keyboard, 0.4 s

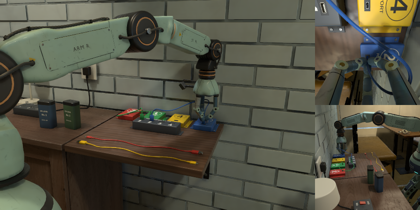R 181 311 978, 0 100 0, 78 0 63, 1, tips 0 -10 145, 8 4 146, -5 3 144. Base. Camera 1159, 0 26 97, 100 -1 0

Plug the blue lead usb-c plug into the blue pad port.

> z30 thumb 0 -10 1 index 10 6 2 middle -10 6 1
